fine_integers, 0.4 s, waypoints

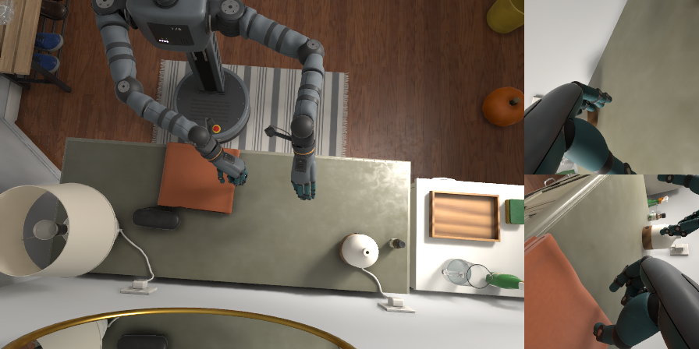R 552 221 54, 57 -5 -82, 3 100 -4, 31, tips 15 15 124, 15 79 125, 6 43 74, -10 40 67, -21 39 60. L 532 456 113, 7 37 -93, -98 18 0, 96, tips 15 12 123, 21 -104 125, 4 -106 126, -13 -107 122, -28 -102 103. Camera 697 312 1259, -14 1 -99, -7 100 2
55160,22078,5399,240,25330,-599,3120,1508,1495,12429,1491,7902,12548,603,4329,7402,-985,4013,6656,-2130,3903,6001,53206,45631,11264,-18103,21693,3561,9600,1522,1239,12292,2115,-10403,12480,408,-10608,12564,-1254,-10696,12154,-2763,-10247,10328

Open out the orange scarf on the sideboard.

55280,22219,2506,242,25332,-595,3160,1506,1419,12434,1493,7858,12558,673,4337,7426,-1024,4023,6597,-2095,3924,5966,53222,45615,11291,-18099,21694,3557,9600,1528,1203,12339,2117,-10527,12466,410,-10591,12560,-1249,-10691,12158,-2783,-10363,10279
